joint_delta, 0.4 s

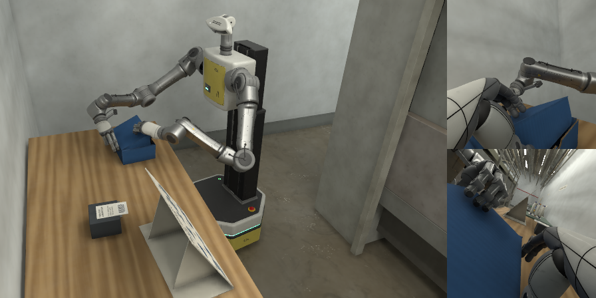R joints 50 20 -26 72 89 -73 -42, 696 1 50, -16 40 -91, 21 91 36, 75, tips 11 6 134, 25 97 136, 7 98 135, -11 44 69. L joints 19 37 -24 126 67 -43 18, 552 51 125, -2 -75 -66, -73 46 -50, 54, tips 13 -16 133, 25 -86 135, 6 -86 135, -11 -87 131. Torso joints 657. Base. Camera 1156 1636 1009, -49 -71 -50, -84 54 5

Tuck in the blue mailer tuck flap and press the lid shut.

R500500500500500500501502t500498500i500501500m500500500r500500501 L485498497499502525461498t500498500i500500500r500501501 B500500500
